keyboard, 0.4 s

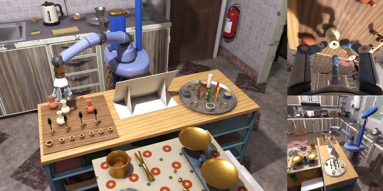R -516 1043 1391, -1 98 -17, 24 -17 -96, 46, tips 0 -31 147, 27 15 147, -27 16 147. Base. Camera 1176, 0 59 81, 100 0 0

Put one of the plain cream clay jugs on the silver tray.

> a1 f34 j1
